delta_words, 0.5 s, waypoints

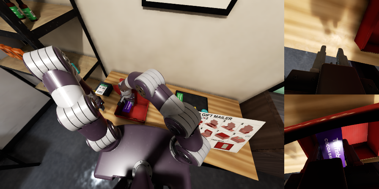R -104 686 353, 1 100 -1, 96 -1 -28, 55. L -319 677 299, -1 100 0, 97 1 -24, 30. Base. Camera 806, 0 85 53, 100 0 0

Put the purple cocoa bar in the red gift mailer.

R left 37 away 8 ccw 2 close 8 L right 0 tipaway 0 B500500500
